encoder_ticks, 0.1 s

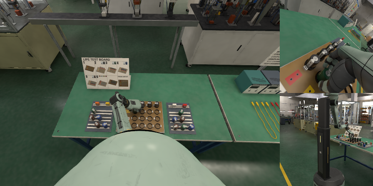R joints -19 13 76 -37 -91 93, 577 41 64, 0 1 -100, 27 -96 -1, 43, tips 19 25 149, 31 87 150, 8 87 150, -14 49 79. Torso joints 809. Base. Head 0 55. Camera 102 0 978, 57 0 -82, 0 -100 0
1833,2199,2913,1632,1008,3106,43,19,25,149,31,87,150,8,87,150,-14,49,79,809,0,0,2048,2048,2674

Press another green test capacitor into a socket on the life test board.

1832,2199,2921,1632,1001,3103,45,19,24,149,31,87,150,8,88,150,-14,49,80,809,0,0,2048,2048,2674
